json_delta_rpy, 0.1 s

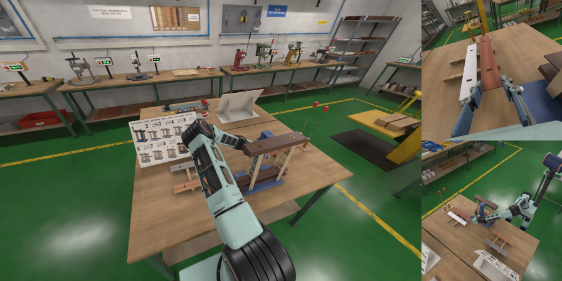R 518 -461 54, 0 -82 -58, -100 0 0, 49. Base. Head -20 39. Camera 0 106 718, 73 -26 -63, -33 -94 0

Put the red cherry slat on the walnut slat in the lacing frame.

{"arm": {"position": {"x": -0.3, "y": 0.0, "z": 2.1}, "grip": 0.30}}
